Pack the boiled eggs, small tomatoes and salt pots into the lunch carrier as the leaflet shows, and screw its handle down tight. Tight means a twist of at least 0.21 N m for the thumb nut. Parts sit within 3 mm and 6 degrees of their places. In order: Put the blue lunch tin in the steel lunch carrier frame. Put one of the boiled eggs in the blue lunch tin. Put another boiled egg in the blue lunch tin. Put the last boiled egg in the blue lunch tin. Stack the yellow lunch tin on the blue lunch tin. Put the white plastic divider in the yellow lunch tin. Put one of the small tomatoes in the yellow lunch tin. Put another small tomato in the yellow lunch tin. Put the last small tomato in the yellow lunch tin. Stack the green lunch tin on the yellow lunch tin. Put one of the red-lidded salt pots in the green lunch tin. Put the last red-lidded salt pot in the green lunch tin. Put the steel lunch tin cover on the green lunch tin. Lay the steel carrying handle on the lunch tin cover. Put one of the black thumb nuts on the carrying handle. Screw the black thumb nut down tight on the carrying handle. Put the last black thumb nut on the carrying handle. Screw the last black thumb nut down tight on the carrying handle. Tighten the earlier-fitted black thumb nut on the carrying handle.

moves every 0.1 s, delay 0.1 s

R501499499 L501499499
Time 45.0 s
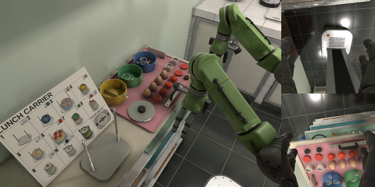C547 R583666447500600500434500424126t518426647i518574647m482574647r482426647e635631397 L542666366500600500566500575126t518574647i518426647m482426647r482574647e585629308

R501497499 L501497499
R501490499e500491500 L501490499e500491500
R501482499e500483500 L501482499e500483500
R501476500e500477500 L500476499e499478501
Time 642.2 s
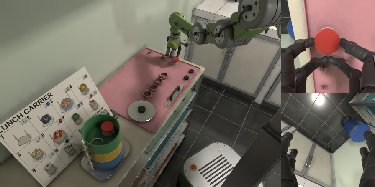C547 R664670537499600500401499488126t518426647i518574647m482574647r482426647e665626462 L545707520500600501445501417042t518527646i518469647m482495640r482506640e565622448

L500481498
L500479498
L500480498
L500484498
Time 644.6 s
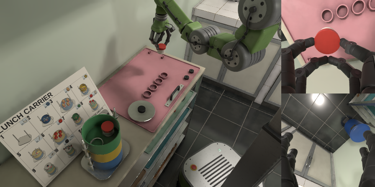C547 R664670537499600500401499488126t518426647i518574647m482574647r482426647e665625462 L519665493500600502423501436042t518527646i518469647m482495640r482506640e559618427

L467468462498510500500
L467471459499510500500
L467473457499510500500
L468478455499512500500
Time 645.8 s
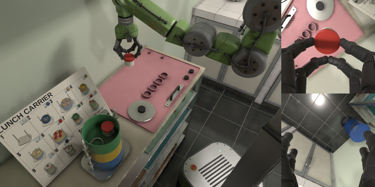C547 R664670537499600500401499488126t518426647i518574647m482574647r482426647e665625462 L480644437501600501401502486042t518527646i518469647m482495640r482506640e546604406

L476500447499514501500
L479501446500515500500t500475492i500538485e491499483
L481501445500514500500e491500482
L483502445499514501500
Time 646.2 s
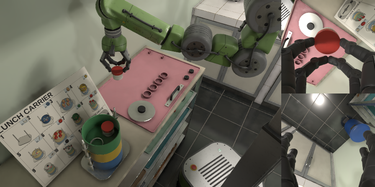C547 R664670537499600500401499488126t518426647i518574647m482574647r482426647e665626462 L470644415501600501400501506042t518527647i518469647m482495640r482506640e542602398

L484504444499514501500
L485505443499513501500
L486505443499513501500
L487504444499513501500
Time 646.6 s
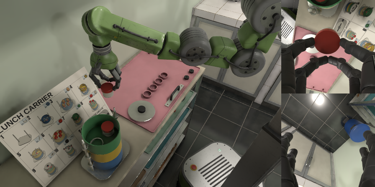C547 R664670537499600500401499488126t518426647i518574647m482574647r482426647e665626462 L464646392501600500403501525042t518527647i518469647m482495640r482506640e538601390

L487504443500513500500
L488505443500513501500
L491507445499513501500
L493510453499511501500
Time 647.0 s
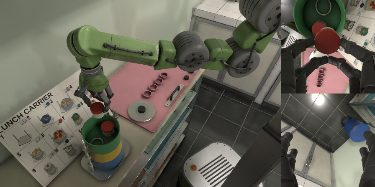C547 R664670537499600500401499488126t518426647i518574647m482574647r482426647e665626462 L458649368501600501410501543042t518527647i518469647m482495640r482506640e533599381

L495513462499509501500
Re500499500 L497516478500505501500e495512491
Re500498500 L500516491e498515496
L501510499
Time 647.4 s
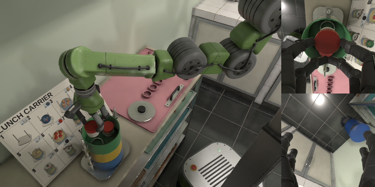C547 R664670537499600500401499488126t518426647i518574647m482574647r482426647e665625462 L456655355501600501415501553042t518527647i518469647m482495640r482506640e530601374

L502503500499500501500
hold
hold
hold
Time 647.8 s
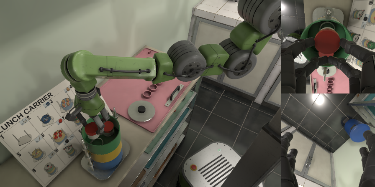C547 R664670537499600500401499488126t518426647i518574647m482574647r482426647e665625462 L456657355500600500415500553042t518527647i518469647m482495640r482506640e530603374

hold
hold
L502499501
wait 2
L502498500
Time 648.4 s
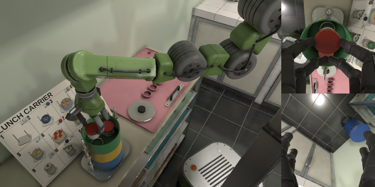C547 R664670537499600500401499488126t518426647i518574647m482574647r482426647e665625462 L456657355500600500415500553042t518527647i518469647m482495640r482506640e530604375

hold
L502503499
L502510499
L503516500
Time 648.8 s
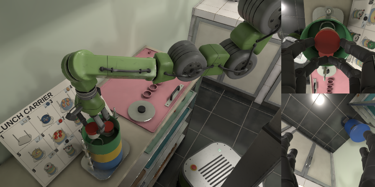C547 R664670537499600500401499488126t518426647i518574647m482574647r482426647e665625462 L456657355500600500415500553042t518527647i518469647m482495640r482506640e530604375

L503520500
L502520500
L501518500
L501514500
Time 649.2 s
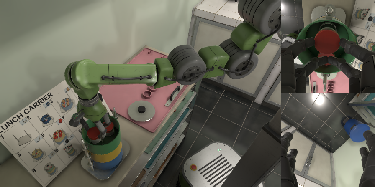C547 R664670537499600500401499488126t518426647i518574647m482574647r482426647e665625462 L457665355501600500415501553042t518527647i518469647m482495640r482506640e531608375

L501510499
L501507499
L501503499
L501501499
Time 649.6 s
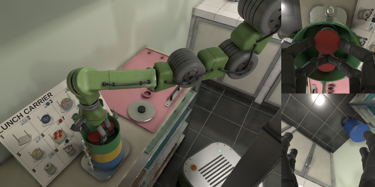C547 R664670537499600500401499488126t518426647i518574647m482574647r482426647e665625462 L457670355501600500415501553042t518527647i518469646m482495640r482506640e531610375

L502500499
hold
hold
hold
L501501500
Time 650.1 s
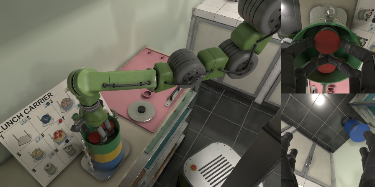C547 R664670537499600500401499488126t518426647i518574647m482574647r482426647e665625462 L457671355500600500415500553042t518527647i518469647m482495640r482506640e531611375

L501503500
L501505500
L501505500
L501504500
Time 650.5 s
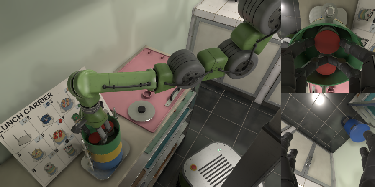C547 R664670537499600500401499488126t518426647i518574647m482574647r482426647e665625462 L456673355501600500415501553042t518527647i518469647m482495640r482506640e531611375

L501502500
hold
hold
L503499499t500480493i500530490m500510495r500490495
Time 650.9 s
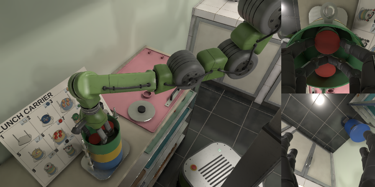C547 R664670537499600500401499488126t518426647i518574647m482574647r482426647e665625462 L456674355500600500415500553042t518527647i518469646m482495640r482506640e531612375

L503499498t500493499i500511498m500503499r500497499
L503498498t500501500i500499500m500499500r500501500
Lt500501500i500499500m500499500r500501500
L502495499t500501500i500498500m500499500r500502500
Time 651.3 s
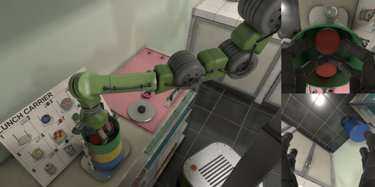C547 R664670537499600500401499488126t518426647i518574647m482574647r482426647e665625462 L457674355500600500415500553045t518529648i518468647m482493641r482507641e531612375

L502491499t500501500i500498500m500498500r500502500
L502486499t500505500i500495500m500492502r500508502
L502482499t500507499i500493500m500480504r500519504
L501478500t500503499i500496500m500479505r500520505
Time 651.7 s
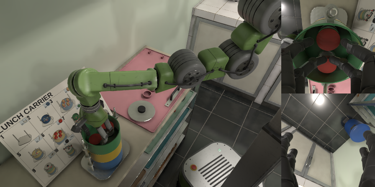C547 R664670537499600500401499488126t518426647i518574647m482574647r482426647e665625462 L457670354500600500415500553052t518532648i518465647m482489642r482512642e531611375

L501475500t500500499i500500499m500483503r500517503
L501477500i500503500m500490502r500510502
L502481500t500499500i500504500
L502488500i500504500
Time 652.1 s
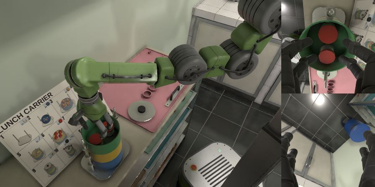C547 R664670537499600500401499488126t518426647i518574647m482574647r482426647e665625462 L457661355500600500415500553055t518534646i518463646m482469646r482531646e531607374

Lm500498500
Lr500501500
hold
L503499500
L511499502
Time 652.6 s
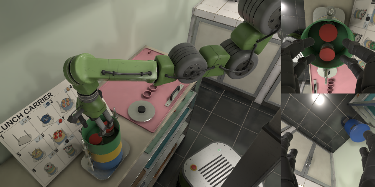C547 R664670537499600500401499488126t518426647i518574647m482574647r482426647e665625462 L457659355500600500415500553051t518534647i518466646m482467647r482533647e531605374

L520499505
L526499507
L526498507
L522499505
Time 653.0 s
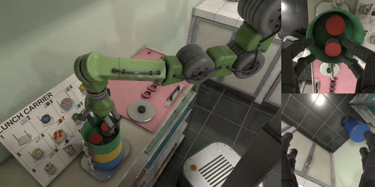C547 R664670537500600500401499488126t518426647i518574647m482574647r482426647e665625462 L465659357500600500415500553051t518534647i518467646m482467646r482533647e537608376

L517500503
L509500501
hold
hold
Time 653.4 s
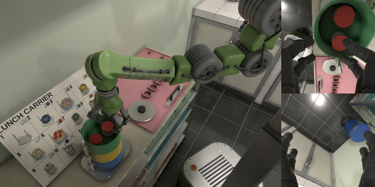C547 R664670537499600500401499488126t518426647i518574647m482574647r482426647e665625462 L470659358500600500415500553051t518534647i518467646m482467646r482533647e544609378

hold
B499501500
B491504500
B478509500
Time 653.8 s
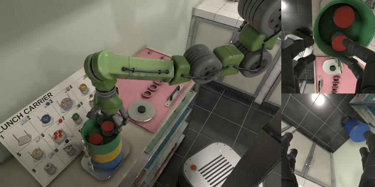C547 R664670537499600500401499488126t518426647i518574647m482574647r482426647e665625462 L470659358500600500415500553051t518534647i518467646m482467646r482533647e543609378

B464514500
B459517500
B463515500
B476510500
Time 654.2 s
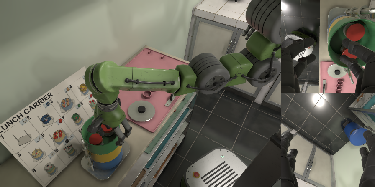C547 R667669521499600500401499488126t518426647i518574647m482574647r482426647e668625448 L473659343500600500415500553051t518534647i518467646m482467646r482533647e546609364

hold
hold
hold
hold
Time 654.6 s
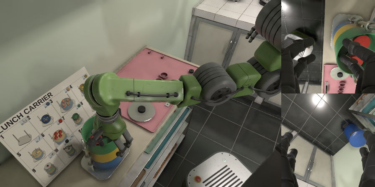C547 R667669517499600500401499488126t518426647i518574647m482574647r482426647e668625443 L473659338500600500415500553051t518534647i518467646m482467646r482533647e547609358

L502500495
hold
hold
hold
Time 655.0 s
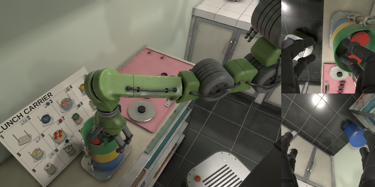C547 R667669517499600500401499488126t518426647i518574647m482574647r482426647e669625442 L474659339500600500415500553051t518534647i518467646m482467646r482533647e547609358

hold
hold
L508499516500498500500t500498500i500502500m500502500r500498500
Re500499500 L516498527500497500500i500503500m500503500r500497500e516511512
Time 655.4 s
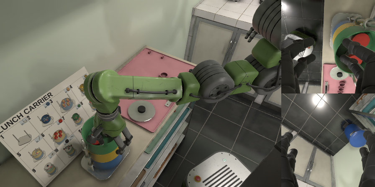C547 R667670517499600500401499488126t518426647i518574647m482574647r482426647e668625442 L473659339500600500415500552051t518533647i518467646m482467646r482533647e547609358

L524498537500495500500t500490498i500514497m500514497r500486497
L528499543500494500500t500497500i500503500m500503500r500497500
L529500549500494499500t500492498i500511498m500511498r500489498
L527503552500494497500t500502501i500496502m500496502r500504502
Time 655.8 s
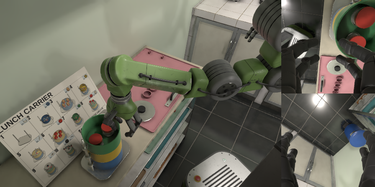C547 R667669517499600500401499488126t518426647i518574647m482574647r482426647e668625442 L483659355500600499411500546037t518527646i518474645m482474645r482525646e556613364

L524508554500493495500m500496501r500504501
L521513553500493494500i500494501
L518519551499493495500
L514523549499494496500i500499500m500499500
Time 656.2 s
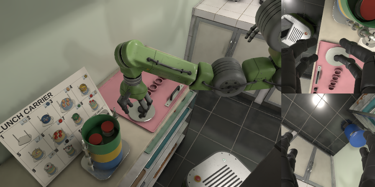C547 R667670517499600500401499488126t518426647i518574647m482574647r482426647e668625442 L492663378506600498407506537041t518528647i518472647m482472647r482528647e563616370

L511528548500494499500
L507531547500494502500
R501500499 L505534546501494505500
L504535545503494507500
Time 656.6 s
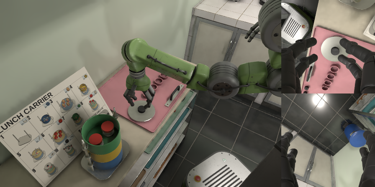C547 R667670517499600500401499488126t518426647i518574647m482574647r482426647e668625442 L496675398506600497405507529042t518529647i518471647m482471647r482529647e564623375

L504536543503494506500
L504537542502495503500
L503537535502496501500
L501536525502496501500
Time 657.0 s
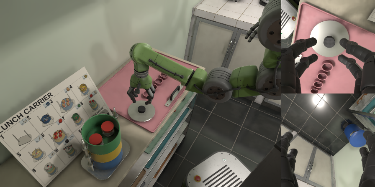C547 R667670517499600500401499488126t518426647i518574647m482574647r482426647e668625442 L497690416501600498402501522042t518529647i518471647m482471647r482529647e564633379

L500530513
L501523505
L501512500
hold
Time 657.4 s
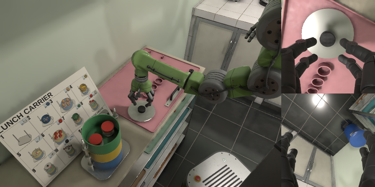C547 R667670517499600500401499488126t518426647i518574647m482574647r482426647e669625442 L497702421501600499402501519042t518529647i518471647m482471647r482529647e563637382

Le499504501
hold
hold
hold
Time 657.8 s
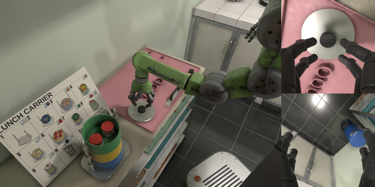C547 R667670517499600500401499488126t518426647i518574647m482574647r482426647e669625442 L497702421500600500402500519042t518529647i518471647m482471647r482529647e563638382

hold
hold
L500500498
hold
hold
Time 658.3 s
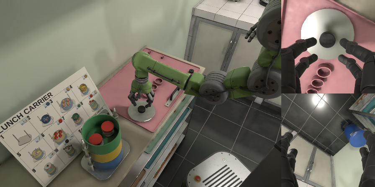C547 R667670517499600500401499488126t518426647i518574647m482574647r482426647e669625442 L497702421500600500402500519042t518529647i518471647m482471647r482529647e563638381

hold
L501507496
L501515494
L501520494
L500520497
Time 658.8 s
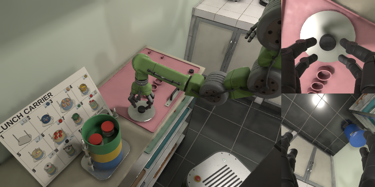C547 R667670517499600500401499488126t518426647i518574647m482574647r482426647e669625442 L497706420500600500402500519042t518529647i518471647m482471647r482529647e563639381

L500516498
L501511499
L501505499
hold
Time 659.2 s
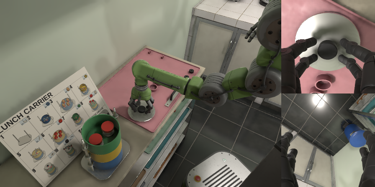C547 R667670517499600500401499488126t518426647i518574647m482574647r482426647e669625442 L497712419500600500402500519042t518529647i518471647m482471647r482529647e563641381

hold
Lt500497500i500503500m500503500r500497500
Lt500495500i500505500m500505500r500495500
Lt500495500i500505500
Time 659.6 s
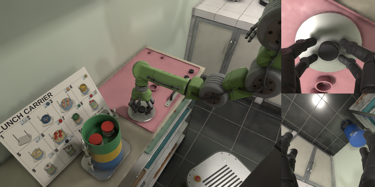C547 R667670517499600500401499488126t518426647i518574647m482574647r482426647e668625442 L497713419500600500402500519041t518528647i518471647m482471647r482529647e563641381

Lt500495500i500505500m500505500r500495500
Lt500495500i500505500m500505500r500495500
Lt500495500i500505500m500505500r500495500
Lt500495500i500505500m500505500r500495500
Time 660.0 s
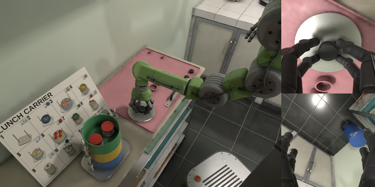C547 R667670517499600500401499488126t518426647i518574647m482574647r482426647e669625442 L497713419500600500402500519028t518521647i518477647m482477647r482523647e563641381

Lt500495500i500505500m500501500r500499500
Lt500495500i500505500
Lt500500499i500505500
Lt500499499i500502499m500503499r500497499
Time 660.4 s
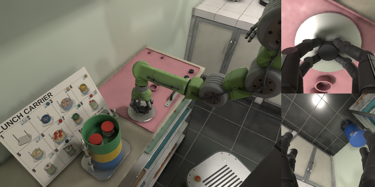C547 R667670517499600500401499488126t518426647i518574647m482574647r482426647e669625442 L497713419500600500402500519017t518516647i518483647m482478647r482521647e563641381

Lt500491496i500513495m500515495r500485495
Lt500482493i500523489m500527489r500473489
L500499500t500481492i500526487m500529487r500471487
Lt500487495i500519491m500524490r500476490
Lr500476490
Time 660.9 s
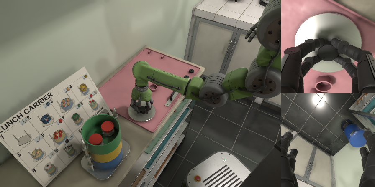C547 R667670517499600500401499488126t518426647i518574647m482574647r482426647e669625442 L497713419500600500402500519008t519512645i518487645m482481646r482519646e563641381

Lt499489495
Lr500475489
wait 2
L500497499
L500488499
L501477500
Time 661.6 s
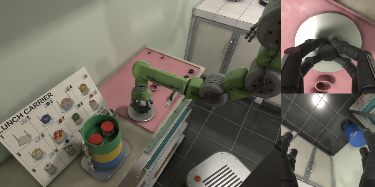C547 R667670517499600500401499488126t518426647i518574647m482574647r482426647e669625442 L497712419500600500402500519008t520511645i518488645m482481646r482519646e563641381

L501475500
L501480500t498488495i501519491m501526489r501473488
L501489500t498486493i501522489m501529486r501471486
L501495500t499484492i501525487m501531484r501468484
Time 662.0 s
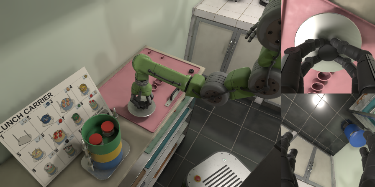C547 R667670517499600500401499488126t518426647i518574647m482574647r482426647e668625442 L497703419500600500402500519008t519511645i518488645m482481646r482519646e564639381

Lt499483491i501526485m501533483r501466482
Li501526486r501466483
L500497499i501526486m501532484r501468484
L500485499
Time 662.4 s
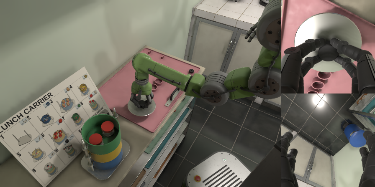C547 R667670517499600500401499488126t518426647i518574647m482574647r482426647e668625442 L497703419500600500402500519007t519511645i518488645m482481646r482519646e564639381

L499472498
L497461496
L495456492500498500500
L492453486499492499500
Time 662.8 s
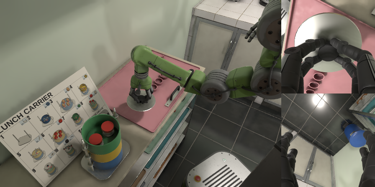C547 R667670517499600500401499488126t518426647i518574647m482574647r482426647e668625442 L496691418500600500402500519007t519511645i518488645m482481646r482519646e563636381

L488452480499486499500
L486453475500483500500t498484492i501525486m501532484r501467483
L486453471500483500500
L487454470500482500500i501525486m501532484r501467483
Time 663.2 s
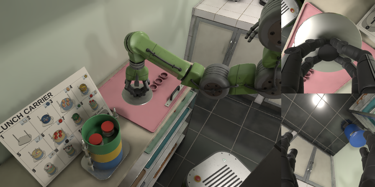C547 R667670517499600500401499488126t518426647i518574647m482574647r482426647e669625442 L491672410499600500400499500006t519511645i518488645m482481646r482519646e560629380

L487455469500482499500i501525487m501532484r501467483
L485458468499482499500i501525487m501532484r501467483
L481461466499482500500i501525487m501532484r501467483
Re500501501 L479469466499482500500i501525487m501532484r501467483e484469493
